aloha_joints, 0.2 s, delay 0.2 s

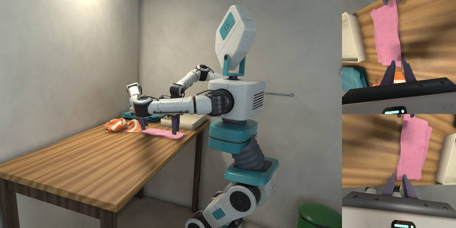R joints 109 -8 -103 92 -78 90 86, 365 49 858, 14 -25 -96, 16 -95 27, 26. L joints 82 30 -74 74 -83 83 -124, 559 93 859, 0 -39 -92, -24 89 -38, 26. Torso joints 263. Base. Camera -400 1242 1290, 54 -81 -23, -82 -56 4
[1.428, 0.522, -1.299, 1.289, -1.448, 1.454, -2.161, 0.21, 1.895, -0.141, -1.797, 1.614, -1.366, 1.565, 1.505, 0.21, 0.263, 0.000, 0.000, 0.000]

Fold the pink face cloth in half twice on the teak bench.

[1.444, 0.505, -1.308, 1.282, -1.451, 1.462, -1.974, 0.21, 1.900, -0.018, -1.796, 1.705, -1.366, 1.514, 1.652, 0.21, 0.263, 0.000, 0.000, 0.000]
